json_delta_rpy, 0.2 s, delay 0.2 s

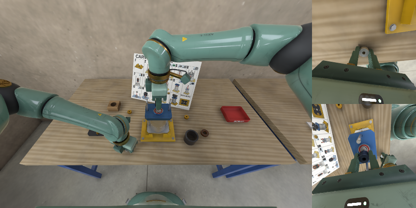R 452 -10 228, 0 0 -100, -100 -2 0, 27. L 342 140 15, -1 0 -100, -35 -94 0, 27. Base. Head 0 48. Camera 163 0 546, 67 0 -74, 0 -100 0

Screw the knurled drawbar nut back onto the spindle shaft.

{"right": {"position": {"x": 0.6, "y": 0.1, "z": -8.7}, "grip": 0.00}, "left": {"grip": 0.00}}
